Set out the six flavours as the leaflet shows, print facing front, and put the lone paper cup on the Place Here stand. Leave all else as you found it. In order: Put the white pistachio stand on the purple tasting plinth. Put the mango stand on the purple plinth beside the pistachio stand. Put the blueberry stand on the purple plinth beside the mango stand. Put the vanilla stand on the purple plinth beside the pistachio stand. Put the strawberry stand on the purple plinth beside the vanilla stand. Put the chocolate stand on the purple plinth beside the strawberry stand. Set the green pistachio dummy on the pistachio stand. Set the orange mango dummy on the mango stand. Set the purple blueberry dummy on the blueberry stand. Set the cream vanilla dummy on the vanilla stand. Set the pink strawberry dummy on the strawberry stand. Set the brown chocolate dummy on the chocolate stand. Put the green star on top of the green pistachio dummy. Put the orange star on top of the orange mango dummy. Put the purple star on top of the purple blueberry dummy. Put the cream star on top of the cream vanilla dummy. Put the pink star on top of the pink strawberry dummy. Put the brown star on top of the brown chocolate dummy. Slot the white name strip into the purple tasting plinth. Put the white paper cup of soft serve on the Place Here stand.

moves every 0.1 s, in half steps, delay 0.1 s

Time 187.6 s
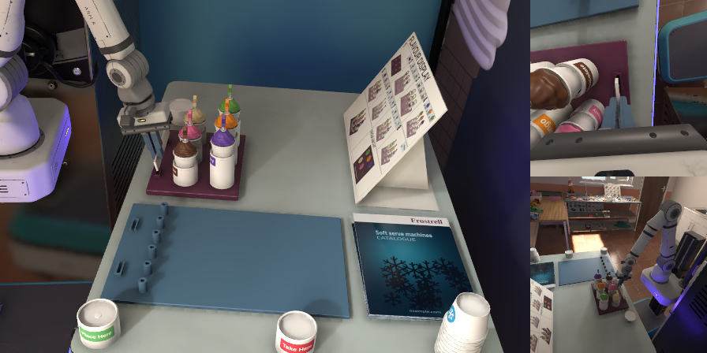C535 R450704556524597504403523504004e393565557

R503504501
R503508501501498497500
R503510501
R500510500
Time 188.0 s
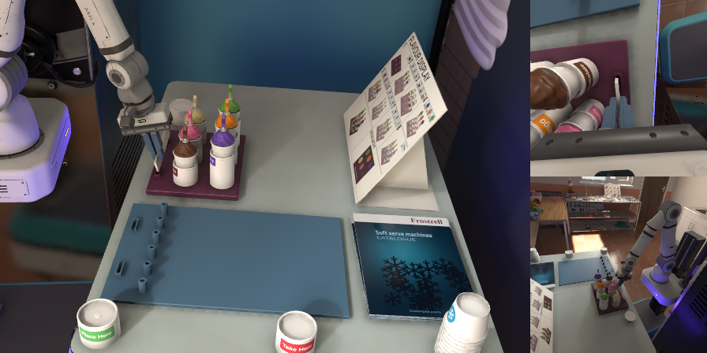C535 R450706556525597505403525504004e394566557

R496508500
R493504499500500504500
R494504501503500510500
R496504500502502512500
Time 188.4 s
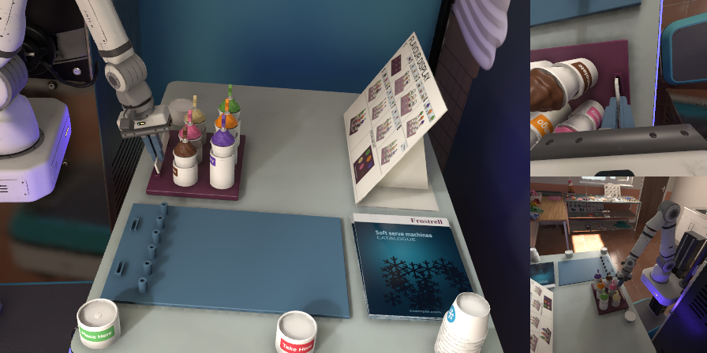C535 R450706556524597504403524503004e395566557

R499504498500502513500
R500502496499504512500
R501502493497504511500
R502502495494502506500
